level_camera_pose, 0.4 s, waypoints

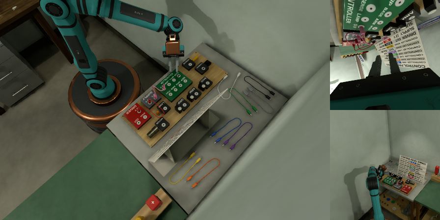R -16 878 646, -1 41 -91, 100 -1 -2, 22. Camera 1019, -6 90 43, 100 7 0
R496719412499541409600499498022

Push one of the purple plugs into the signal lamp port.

R521716406485546413598498481025
